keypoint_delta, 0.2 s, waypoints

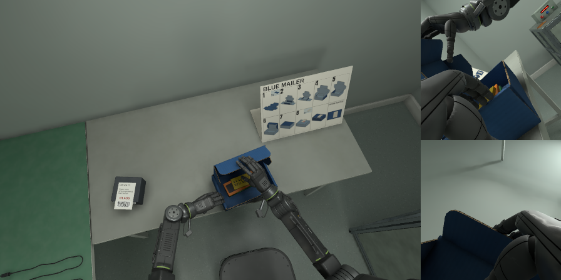R 88 920 278, -67 41 62, -20 -90 38, 81, tips 12 -10 103, 18 86 105, 4 91 104, -10 88 102, -24 90 85. L -13 1077 174, 45 87 21, -79 49 -36, 62, tips 12 -2 104, 17 -76 105, 4 -76 105, -11 -77 102, -23 -76 91. Base. Camera 1947, -3 92 40, 100 3 0

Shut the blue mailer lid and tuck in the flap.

R500501501499499500499499500t500500500i500503499m499499501r500502500l500501499 L502506501506494501484512491t500500500i500501500m501516500r500500500l500499500 B500500500
